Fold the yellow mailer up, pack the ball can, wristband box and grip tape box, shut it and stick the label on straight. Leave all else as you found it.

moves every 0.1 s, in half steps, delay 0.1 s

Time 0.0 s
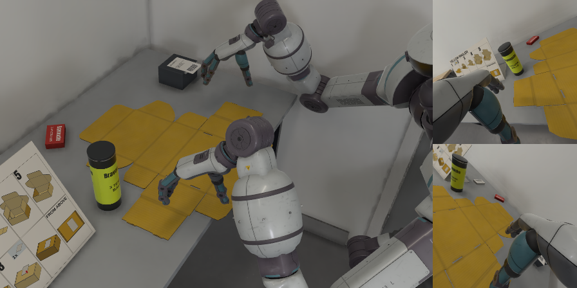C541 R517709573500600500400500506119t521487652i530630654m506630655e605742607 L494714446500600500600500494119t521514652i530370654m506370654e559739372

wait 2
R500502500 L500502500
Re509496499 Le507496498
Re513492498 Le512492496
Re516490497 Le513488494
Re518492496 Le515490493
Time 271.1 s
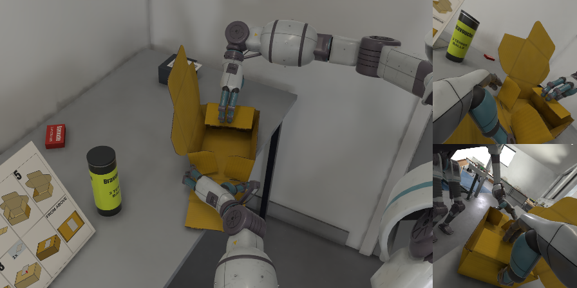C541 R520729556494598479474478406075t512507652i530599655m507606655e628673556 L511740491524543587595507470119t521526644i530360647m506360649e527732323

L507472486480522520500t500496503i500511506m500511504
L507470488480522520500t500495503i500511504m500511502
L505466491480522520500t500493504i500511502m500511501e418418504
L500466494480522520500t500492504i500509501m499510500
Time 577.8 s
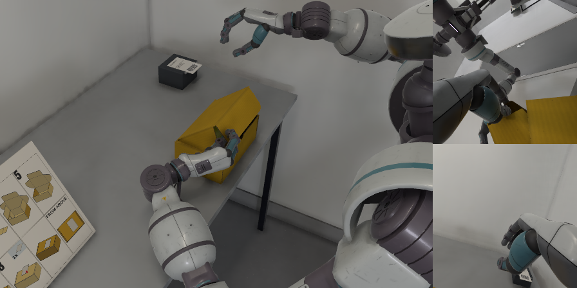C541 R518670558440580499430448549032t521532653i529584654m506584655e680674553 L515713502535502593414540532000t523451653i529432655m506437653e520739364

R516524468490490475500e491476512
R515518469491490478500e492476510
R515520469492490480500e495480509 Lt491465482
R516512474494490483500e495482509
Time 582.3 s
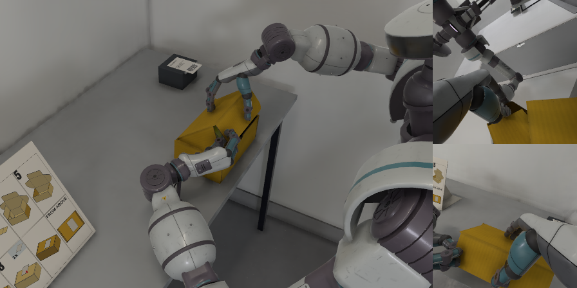C541 R517710533494595469411509545098t521499654i530616654m506620655e655681559 L515712502535502593414540532000t522452653i529432655m505438652e520739364

Rt500500499i500499500m499500500
Rt500503500i500498500m500498500 Lt490465482m501504498
Rt500499500i500499500m500499500
Rt500502500
Rt500505500i500497500m500498500
Rt500507500i500496500
Ri500496500m500497500
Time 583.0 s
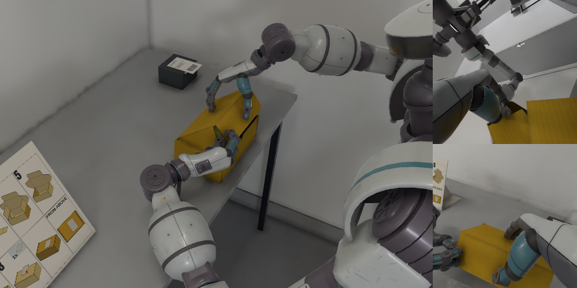C541 R517710533494595469411509545093t521503653i530612654m506620654e655681559 L515712502535502594414540532000t522452653i529432655m506438652e520739364

Rt500505500i500496500m500496500
Rt500505500m500495500
Rt500506500i500497500
Rt500506500i500497500m500495500
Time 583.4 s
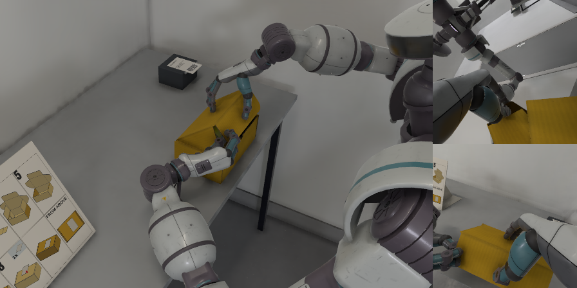C541 R517710533494595469411509545087t521505653i529608654m506619654e655681559 L515712502535502594414540532000t522452653i529432655m506438652e520739364

Rt500505500
Rt500503500i500499500
Rt500502500m500498500
R500502500501500503500t500501500m500499500
R500504500t500501500i500501500m500501500
R500502500501500503500t500501500i500501500m500501500
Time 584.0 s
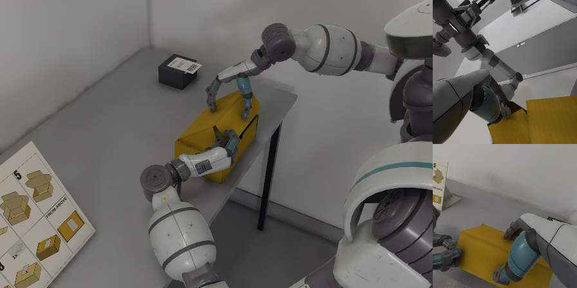C541 R517710533493595469411508545086t522505653i530607654m506617654e656681559 L515713502535502594414540531000t522452653i529432655m506438652e520739364

Ri500501500
Ri500499500m500499500
Ri500499500m500498500
Ri501500500m500497500 Lm500503499
R501504498m500494500
R499506497t500502500i500499500m500499500
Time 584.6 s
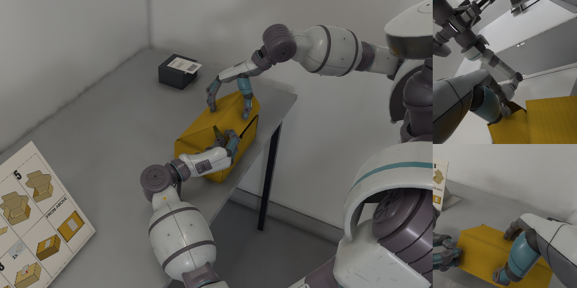C541 R517710533492595470411507545087t522505653i530607654m506617654e656681559 L515713502535502594414540532000t522452653i529432655m506438652e520739364

Rt500508500i500495500m500497500
hold
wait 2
Lt486501497i500501498m499488502
Lt485505498i499491501m500490500
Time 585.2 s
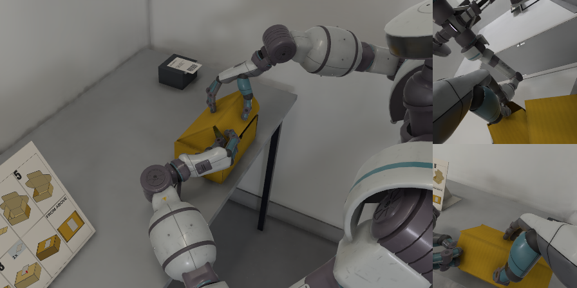C541 R517710533492595470411507545085t522506653i530605654m506617654e656681559 L515713502535502594414540531000t522452653i529432655m506439652e520739364

Lt485506497i498491501m500490500
Lt491503497i498491500m500488501
R500506500 Lt498498498i500491500m499486503
Lt503491499i501490500m499488503
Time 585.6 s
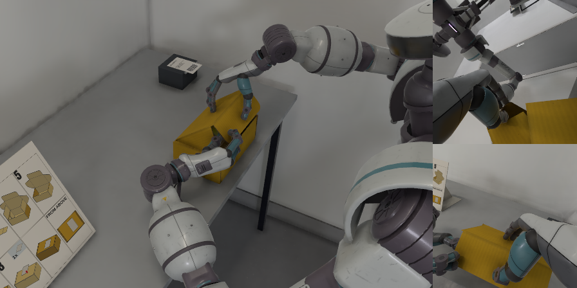C541 R517710533492595470411507545084t523506653i530605654m506617654e656681559 L515713502535502594414539531015t512460652i528424655m506426653e520739364

Lt506488499i501490501
Rt497507501
Lt503490499
Lt502491498i501500500
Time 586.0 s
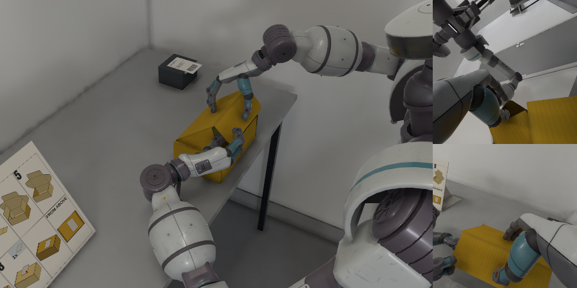C541 R517710533492595470411507545085t522504653i530604654m506616654e656681559 L515712502535502594413539531022t518456652i528413656m505414656e520739364

Lt501491498
hold
Rt499503500i499496500m499495501
Rt499505500i499494500m499494501
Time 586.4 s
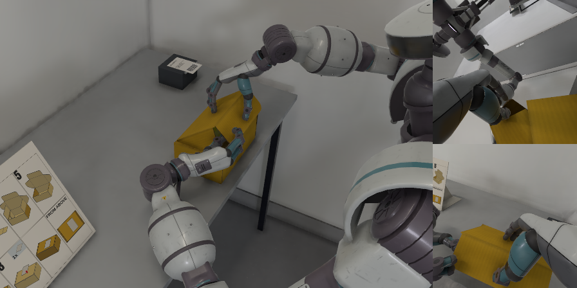C541 R517710533492595470411507545085t521504653i530603654m506615654e656681559 L515712502535502594413539531020t520453653i529412656m505414656e520739364

Rt500508500m499493501 Lt500493498
Rt500513500i499494500m499492500
Rt501518501i500496501m499491500
Rt501518500m499491499
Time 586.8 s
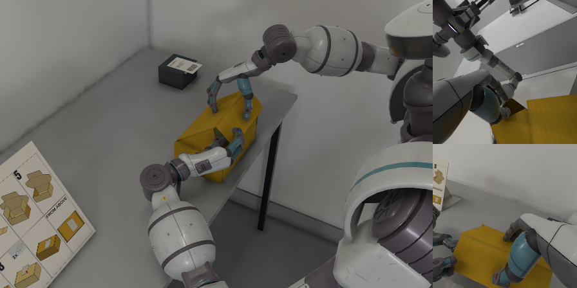C541 R517710533492595470411507545084t521502653i529599655m506613655e656681559 L515712502535502594413539532018t521452652i529412656m505414656e520739364

hold
hold
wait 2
L499502497
L496504494
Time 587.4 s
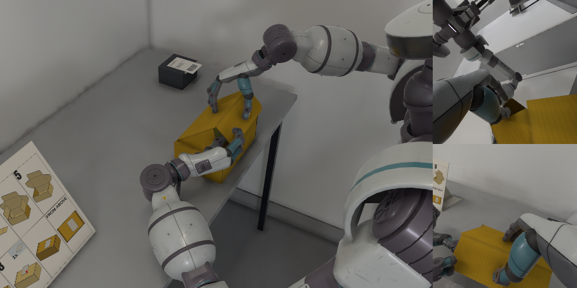C541 R517710533492595470411506545081t522504653i530599656m505612654e656681559 L515712502535502594413539532019t521452652i529412656m505414656e520738364

L491504490
L486504484
L486504480
L485502476
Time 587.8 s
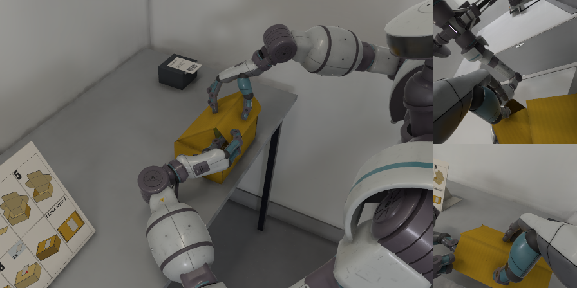C541 R517710533492595470411506545078t522507653i530599656m505611654e656681559 L513713501535502594413539532018t521451652i529412656m505414656e519738363

L484500473
Rt498495501i500504499m501502501 L484500473
Rt497495501m502504501 L487502476i500499500m501498500e501502485
Rt497494501m503505501 L490504479i500498499m501497499
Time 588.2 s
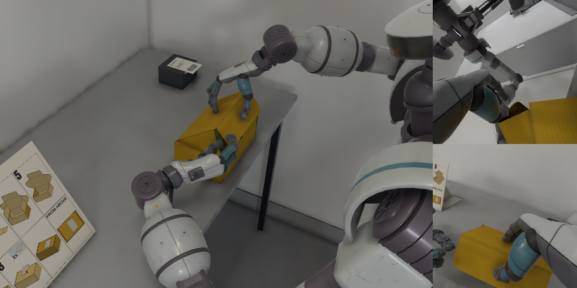C541 R517710533492595470411506545074t522510653i530598655m505610654e656681559 L510713495535502594413539532013t520447651i529412656m505414656e519738359

Rt497496500m501502500 L493502489m501497499
Rt497499499i500499500m499499499 L499500502
Rt498502499 Lm500498500
Rt499505499m499498500 Lm500499500
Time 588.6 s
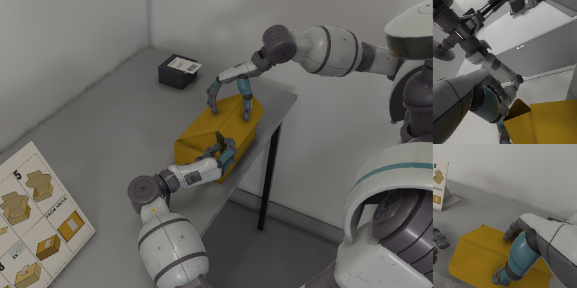C541 R517710533492595470411507545086t520501653i530602655m507613655e656681559 L509713492535502594413539532015t520446651i529411655m506411655e519738357

Rt499508499
Rt500512500
Rt501512500
Rt501511501m500500499
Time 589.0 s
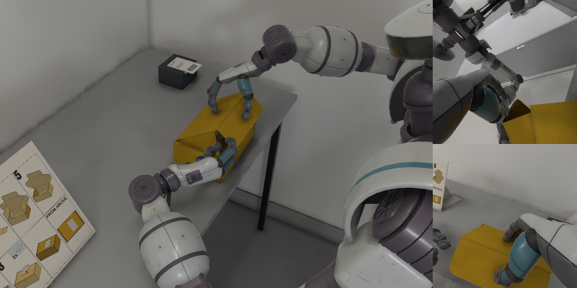C541 R517710533492595470411507545080t519506652i530601655m506612655e656681559 L509713493535502594414539532016t520446651i529410655m506410655e519738358

Rt501507502m500499499
Rt500503502
Rt500499502m499497500 L492494497492498497500
Rt500494500 L479484492482494491500
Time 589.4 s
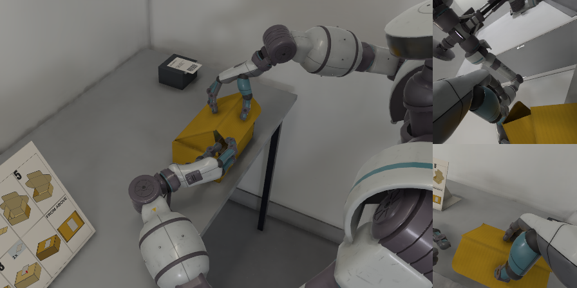C541 R517710533492595470411507545075t520511654i530601655m506612654e656681559 L509713493535502594414539532016t520446651i529410655m506410655e519738358

Rt499491499m500499501 L472476490474490489500
Rt499493498m500501501 L469476491472490488500
Rt500498498m501502500 L470480495474492489500
Rt501503499 L470484502474492489500
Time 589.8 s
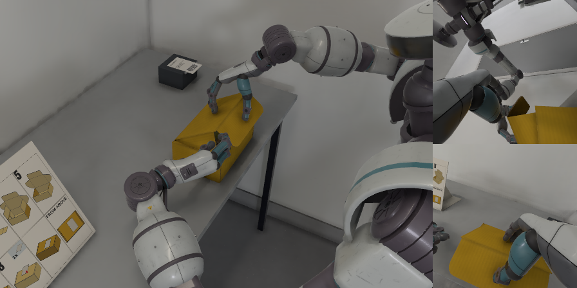C541 R517710533492595470411507545083t520502654i530601655m505611655e656681559 L504710491530516594415549519016t520446651i529410655m506410655e514735353

Rt501506499 L469488508474490489500
Rt501507500 L511506500509502503500
Rt501507500 L524512494
Rt500506501m500499500
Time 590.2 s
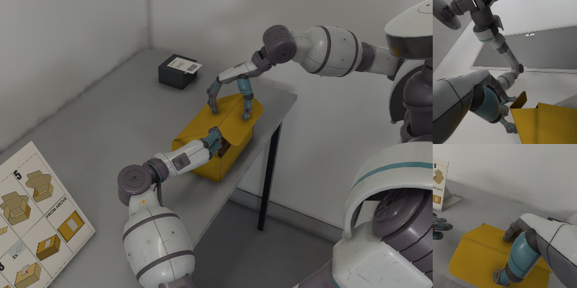C541 R517710533492595470411507545081t521505652i530601655m506612654e656681559 L500708492528524593417554511016t520446651i529410655m506410655e510732351

Rt500506502
Rt499503502
Rt499502502m499499501
Rt499499501
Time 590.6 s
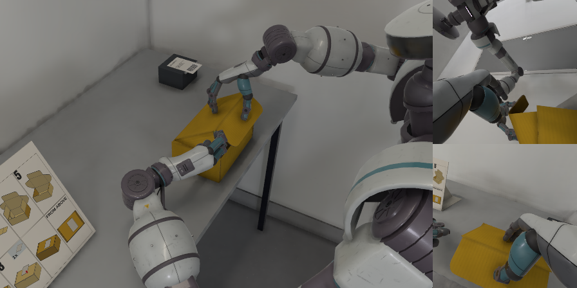C541 R517710533492595470411507545078t521508654i530601655m506612654e656681559 L502709491529520594416553515016t520446651i529410655m506410655e512734351

Rt499498500
Rt500497499
Rt500498498m500500499
hold
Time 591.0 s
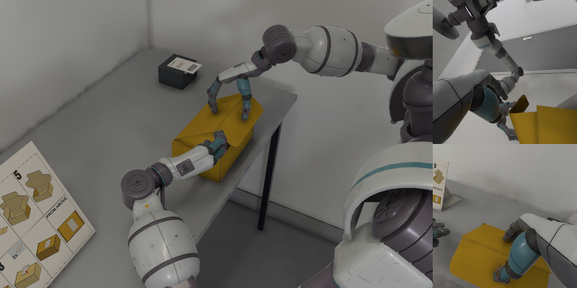C541 R517710533492595470411507545080t520505654i530601655m505611655e656681559 L502709491529520594416553515016t520446651i529410655m506410655e512734351

Rt500503498m501501498
Rt501505499m500501500
Rt500504499
Rt500502501m500500501
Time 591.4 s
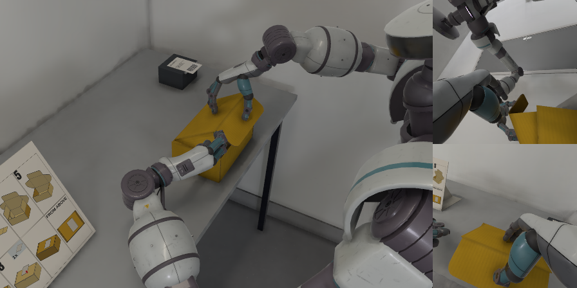C541 R517710533492595470411507545080t521505652i530601655m506612654e656681559 L502709491529520594416553515016t520446651i529410655m506410655e512734351

hold
Rt500503502i500509500m500509500
Rt499503502
Rt499502502i500509500m500507500
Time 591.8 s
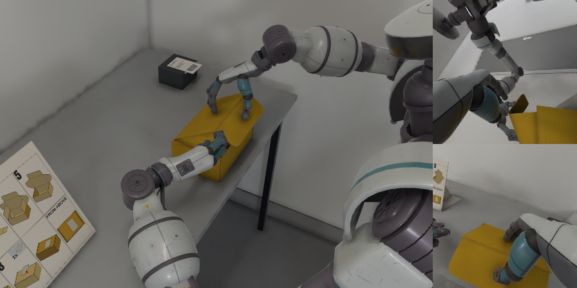C541 R517710533492595470411507545084t521506653i530605655m506617655e656681559 L502709491529520594416553515016t520446651i529410655m506410655e512734351

Rt499501501
Rt499500500
Rt499499499m500499500
Rt499498498
Rt500499498
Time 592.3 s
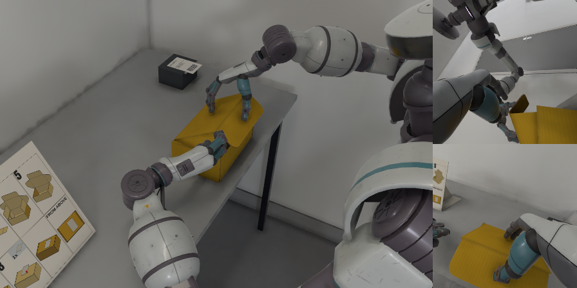C541 R517710533492595470411507545089t521506654i530611655m506621655e656681559 L502709491529520594416553515016t520446651i529410655m506410655e512734351

Rt500502498
Rt501504499
Rt501503500
Rt500501501
